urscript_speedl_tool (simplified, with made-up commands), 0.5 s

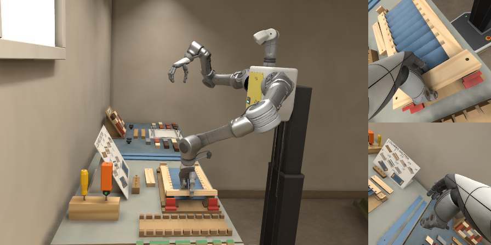R -26 108 2000, 0 100 0, -94 0 -34, 62, tips 12 12 134, 25 90 136, 6 89 136, -11 90 131. L 65 574 1319, 12 90 -43, 17 -44 -88, 31, tips 14 -23 134, 25 -70 134, 7 -69 133, -11 -47 60. Base. Camera 1475, 1 18 98, 100 -6 0

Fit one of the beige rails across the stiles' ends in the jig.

right: speedl(in_tool([0.000, 0.000, 0.000, 0.00, 0.00, 0.00]), a=5)
right: rq_move(103)
right: set_thumb([0.000, 0.000, 0.000])
right: set_index([0.000, 0.000, 0.000])
right: set_middle([0.000, 0.000, 0.000])
right: set_ring([0.000, 0.000, 0.000])
left: speedl(in_tool([-0.001, -0.003, 0.010, 0.26, -0.02, 0.00]), a=5)
left: rq_move(218)
left: set_thumb([0.000, 0.000, 0.000])
left: set_index([0.001, 0.002, -0.001])
left: set_middle([0.000, 0.000, 0.000])
left: set_ring([0.000, 0.000, 0.000])
set_base([0.000, 0.000, 0.000])
